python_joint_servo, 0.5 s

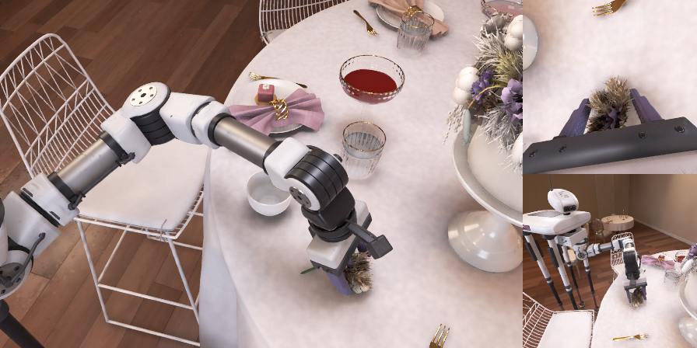R joints -25 102 76 95 88 85 -12, 770 -255 35, 29 -22 -93, -85 -51 -14, 67. Torso joints 688. Camera 458 -532 715, 29 59 -75, 90 -44 1
arm.servo_j([-0.442, 1.786, 1.319, 1.663, 1.543, 1.489, -0.201])
arm.gripper.move(0.067)
torso.move(0.688)

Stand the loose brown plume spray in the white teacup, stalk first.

arm.servo_j([-0.440, 1.803, 1.303, 1.649, 1.527, 1.503, -0.195])
arm.gripper.move(0.059)
